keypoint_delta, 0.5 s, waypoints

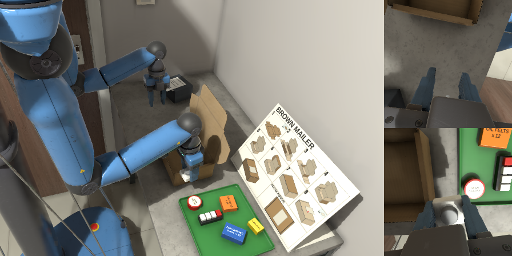R 66 813 686, 9 99 4, 49 -1 -87, 44. L -76 775 1020, 3 100 -6, -93 0 -38, 40. Base. Camera 1726, 6 66 75, 100 -9 0

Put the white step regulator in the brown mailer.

R452503637511500495491501507 L500500500500500501500500501 B500500500
